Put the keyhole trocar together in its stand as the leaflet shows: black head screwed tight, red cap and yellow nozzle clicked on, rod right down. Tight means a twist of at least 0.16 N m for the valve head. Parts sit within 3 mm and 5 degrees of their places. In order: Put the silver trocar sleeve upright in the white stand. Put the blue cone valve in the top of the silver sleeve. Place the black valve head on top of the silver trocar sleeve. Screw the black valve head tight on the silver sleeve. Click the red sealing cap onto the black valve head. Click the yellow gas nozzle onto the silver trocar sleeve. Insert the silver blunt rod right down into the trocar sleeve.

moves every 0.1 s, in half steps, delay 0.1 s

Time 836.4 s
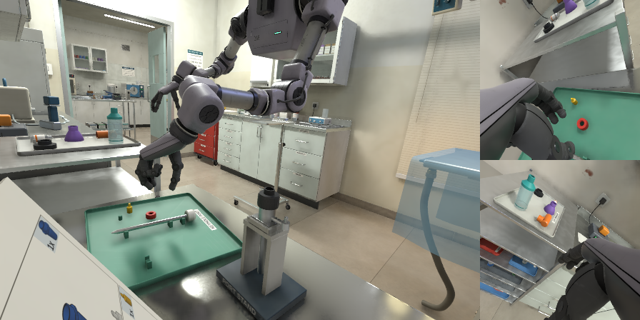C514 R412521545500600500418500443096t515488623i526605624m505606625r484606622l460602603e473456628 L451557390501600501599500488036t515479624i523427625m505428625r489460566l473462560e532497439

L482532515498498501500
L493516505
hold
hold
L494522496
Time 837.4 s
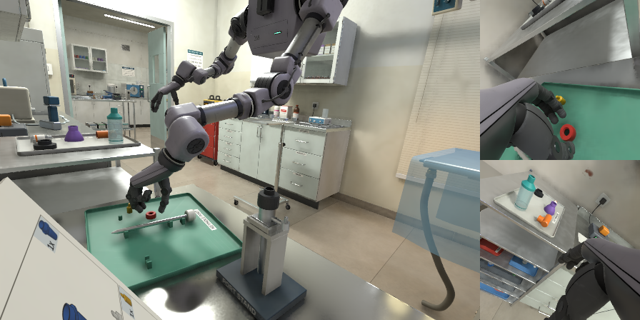C514 R412521545500600500418500443096t515488623i526605624m505606625r484606622l460602603e473455628 L444575393501600500600499490037t515479624i523427625m505428625r489460566l473462560e521491437

L500508500
hold
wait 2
Lt500499500i500502500m500501500
L500502500t500495500i500505500m500505500
Li500505500
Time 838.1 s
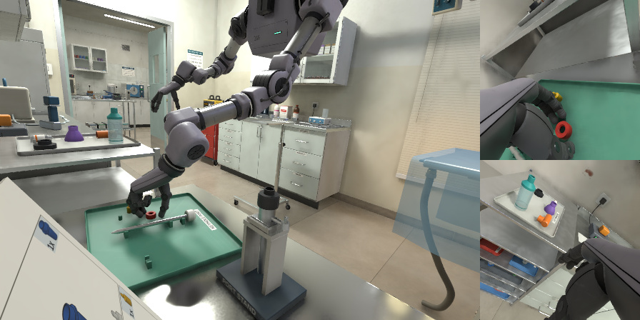C514 R412521545500600500418500443096t515488623i526605624m505606625r484606622l460602603e473455628 L444577393500600500600500490035t515478624i523428625m505428625r489460566l473462560e521491437

L499502498i499505500m500505500
Lt500497500i499505500m500505500
Lt500497500i499505500m500505500
Lt500497500i499506500m500505500
L503502501t500497500i499506499m500505500
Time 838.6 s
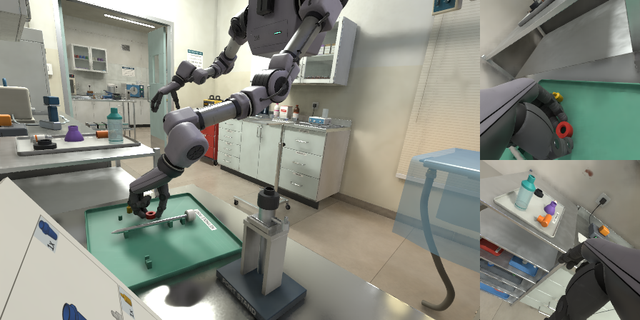C514 R412521545500600500418500443096t515488623i526605624m505606625r484606622l460602603e473455628 L444576393500600500600500490021t515473624i522436626m505437625r489460566l473462560e520491436

Lt500499500i500502499m500501500
Lt501494499i500502499m500501499r500500499l500500499
Lt501490498i500503499m500502498r500500497l500500497
Lt501491498i500504499
Lt501491498i500505499m500504499r500500497l500500498
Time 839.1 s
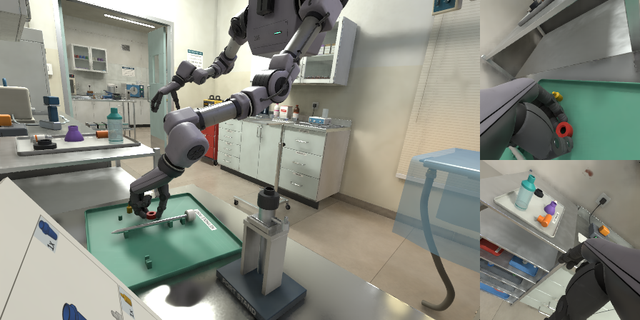C514 R412521545500600500418500443096t515488623i526605624m505606625r484606622l460602603e473455628 L444577393500600500600500490019t515472624i522437625m505438625r489460564l473462557e520491436

Lr500500497l500500498
L501494502r500500497l500500498
L501486502
L500474500r500499497l500500498
L497466499
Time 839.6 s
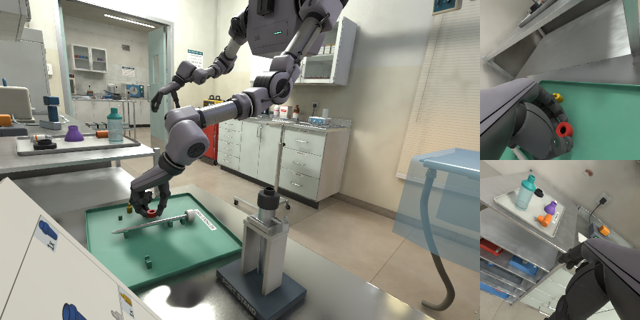C514 R412521545500600500418500443096t515488623i526605624m505606625r484606622l460602603e473455628 L444575393501600500600499490019t515472624i522437626m505438625r489460560l473462555e521492437

L500464500r500499497l500499498
L500466500
L499478498
L499492498r500499499l500499498
hold
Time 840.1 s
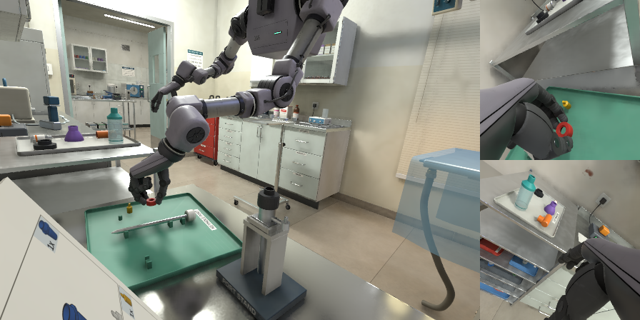C514 R412521545500600500418500443096t515488623i526605624m505606625r484606622l460602603e473455628 L444567393500600500600500490019t515472624i522437626m505438625r488458556l473461553e524494440

hold
L518488485
L541474466
L567458444
L582444432
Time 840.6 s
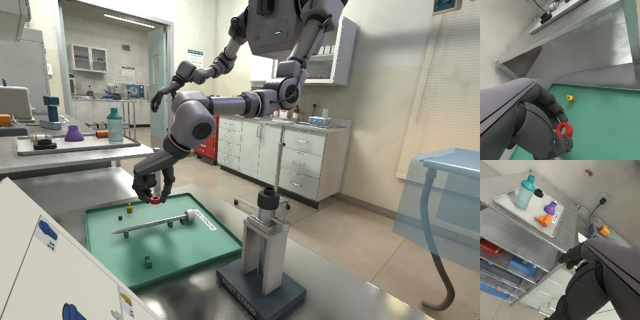C514 R412521545500600500418500443096t515488623i526605624m505606625r484606622l460602603e473455628 L450563388500600500600500490019t515472624i522437626m505438625r488458556l472460551e528496438

L586436428
L591436428
L592438426500500500500
L590440427
L593436423
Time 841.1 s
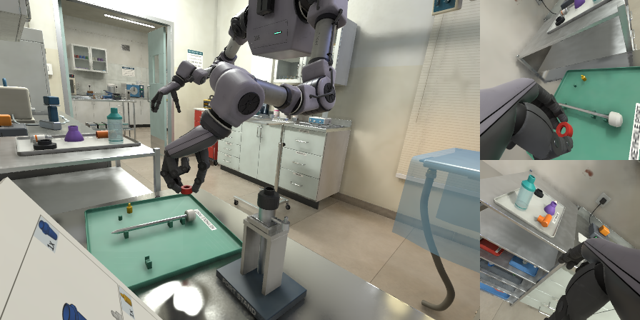C514 R412521545500600500418500443096t515488623i526605624m505606625r484606622l460602603e473455628 L474546369500600499600500490019t515472624i522437626m505438625r488458556l472460551e550496425

L592438426
L593438428
L597442428500500500500
L590456431
L577472438
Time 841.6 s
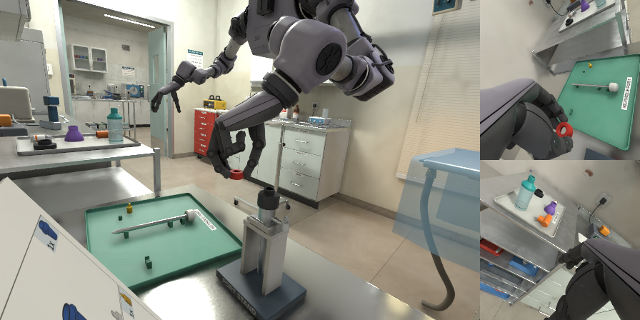C514 R412521545500600500418500443096t515488623i526605624m505606625r484606622l460602603e473455628 L502529347500600499600500490019t515472624i522437626m505438625r488458556l472460551e579480403

L558490449
L541506466
L520510484
hold
hold
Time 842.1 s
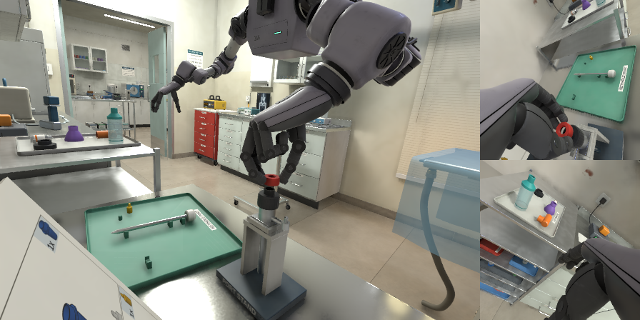C514 R412521545500600500418500443096t515488623i526605624m505606625r484606622l460602603e473455628 L512528339500600499600500490019t515472624i522437626m505438625r488458556l472460551e584474399

hold
hold
L500504500498498501500
L497508499497498503500
L499512498499500503500
L500514500
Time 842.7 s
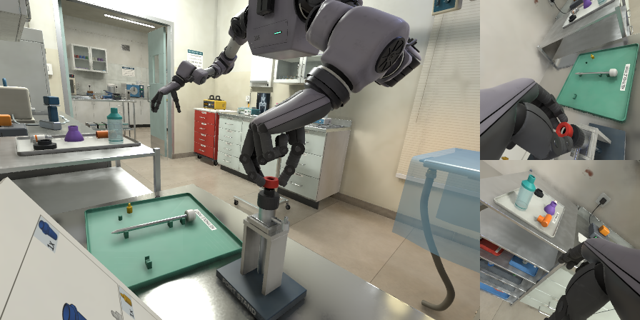C514 R412521545500600500418500443096t515488623i526605624m505606625r484606622l460602603e473455628 L511530339499600498600501491019t515472624i522437626m505438625r488458556l472460551e584474399

L500512500
L501512502
hold
hold
hold
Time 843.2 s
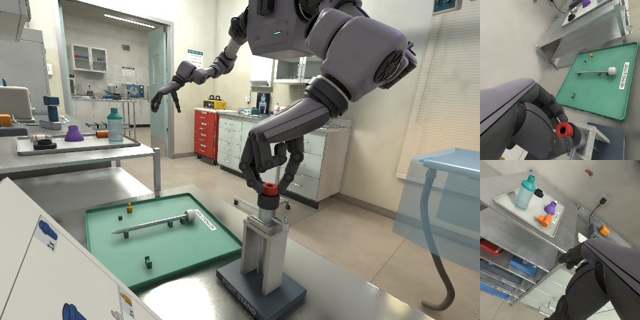C514 R412521545500600500418500443096t515488623i526605624m505606625r484606622l460602603e473455628 L511532339499600498600501491019t515472624i522437625m505438625r488458556l472460551e583475400

Lt500496499i500502499m500502499
Lt500501500i500501500m500501500
Li500499500m500499500
hold
Lt500501500i500499500m500499500
Li500498500m500498500
Lt500505500i500495500m500494500
Lt500504500i501494500m500493500r500502505l500501504
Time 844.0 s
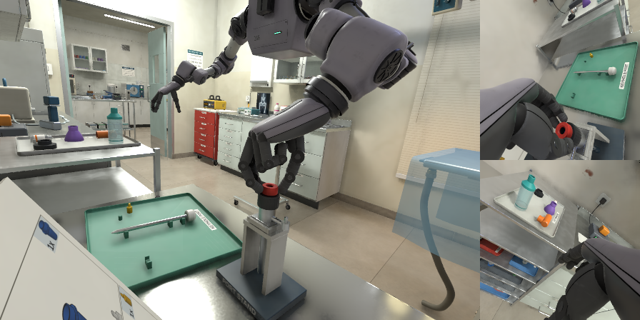C514 R412521545500600500418500443096t515488623i526605624m505606625r484606622l460602603e473455628 L511532339499600498600501491024t515474624i522435626m505435626r488458556l472460551e583475400

Lt500502500i500496500m500496500r500503506
Lt500499500r500501507l500501505
L499496498r500500505l500501505
L499488498r500500504
L502482499502500499500
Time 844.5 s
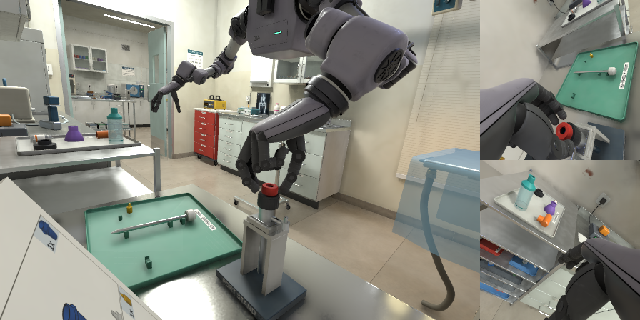C514 R412521545500600500418500443096t515488623i526605624m505606625r484606622l460602603e473455628 L511532339499600498600501491031t515476624i523430626m505430626r489460564l473462558e583475400

L504482499504500499500l500500501
L502486499504500499500
hold
L500498500
hold
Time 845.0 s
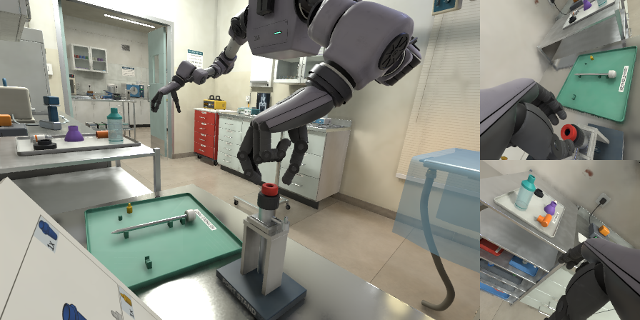C514 R412521545500600500418500443096t515488623i526605624m505606625r484606622l460602603e473455628 L512528339500600500600500491031t515476624i523430626m505430626r489460566l473462559e584473399

hold
Lt500496500i500504500m500504500
Lt500495500i499506500m500506500
Lt500495500i499506500m500506500
Lt500495500i499506500m500506500
Lt500496500i499506500m500506500
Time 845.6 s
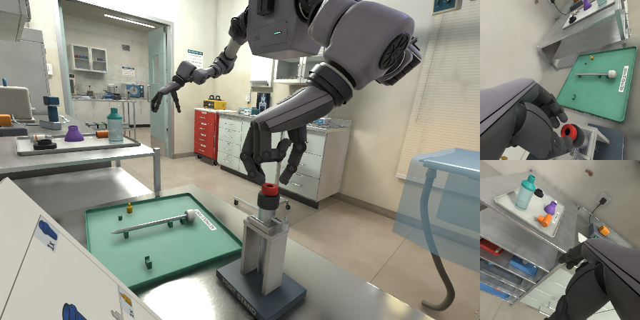C514 R412521545500600500418500443096t515488623i526605624m505606625r484606622l460602603e473455628 L512528339500600500600500491020t515471624i522436626m505436626r489460566l473462559e584473399

Lt500496500i499506500m500506500
Lt500496500i499507500m500506500
Lt500495500i499507500m500506500
Lt500495500i499507499m500506499
Lt500495500m500505499
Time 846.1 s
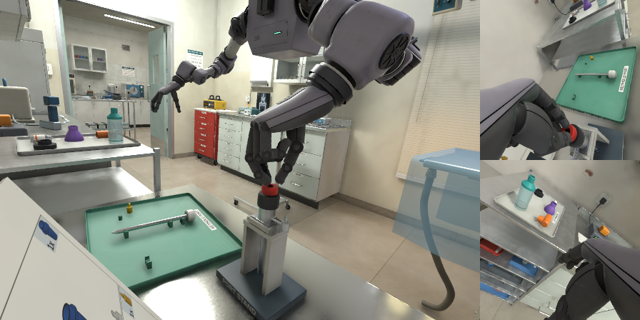C514 R412521545500600500418500443096t515488623i526605624m505606625r484606622l460602603e473455628 L512528339500600500600500491001t515463624i521448626m505447626r489460566l473462559e584473399

Lt500495500
L498504501t500495500m500501500
L499510503t501490496i500505498m500504498r500500499
L500514506t503477490i499512495m500511494r500500497l500500498
L503518508t505466481i498519491m500516490
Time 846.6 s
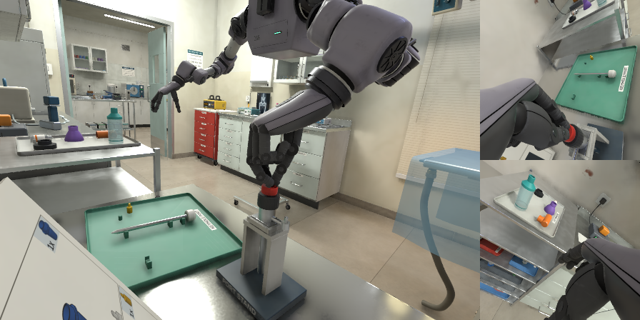C514 R412521545500600500418500443096t515488623i526605624m505606625r484606622l460602603e473455628 L512529339500600500600500491000t515458624i521449625m505451624r489460565l473462559e583474399

L504524511t506464479i498521490m500517490r500500497l500500497
L507530514m500515490r500500497
L508536516l500500498
L509540518r500500497l500500498
Ll500500498
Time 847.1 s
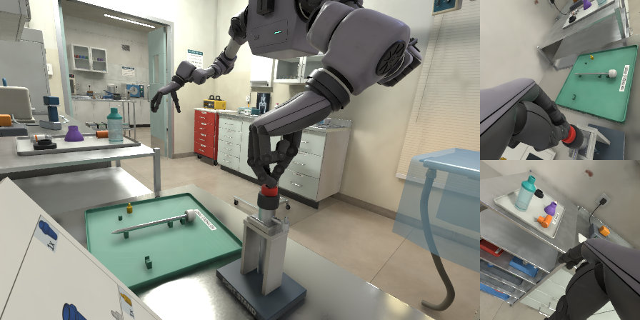C514 R412521544500600500418500443096t515488623i526605624m505606625r484606622l460602603e473456628 L511530340499600499600501491000t514456623i521451625m505454623r489460560l473462555e584474400

L511540517503500497500r500499497l500499498
Lm500513491l500499498
Ll500499498
L509530512r500499499l500499498
L505510502
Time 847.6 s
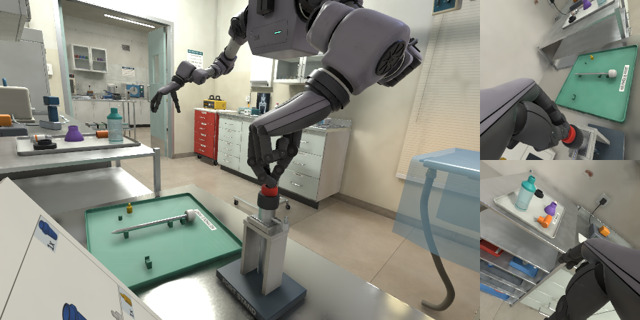C514 R412521544500600500418500443096t515488623i526605624m505606625r484606622l460602603e473456628 L511530340499600499600501491000t514456623i521451625m505454623r488459557l472461552e584474400

L501492497r500499499l500499499
L499478498r500499499
L499466498
L502462499t504476488i499514493m500508495r500500501l500500501
L502470499
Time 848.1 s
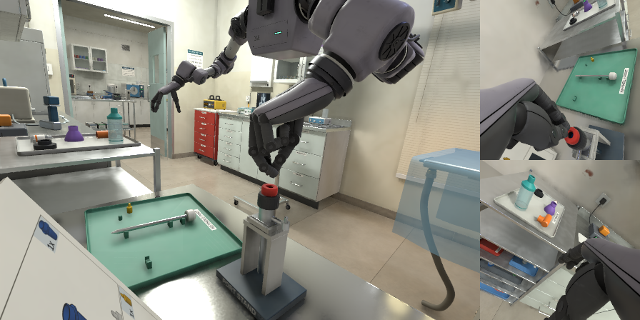C514 R412521545500600500418500443096t515488623i526605624m505606625r484606622l460602603e473455628 L512524339500600500600500491000t514456623i521450625m505454623r488458556l472460551e585471398

L500486500t506465479i498520489m500514491
hold
Lr500499499l500500499
hold
L488504509t506470483i499517491m500511492r500500501l500501500
L467510525t503489494i500503497m500498498r500502504l500501504
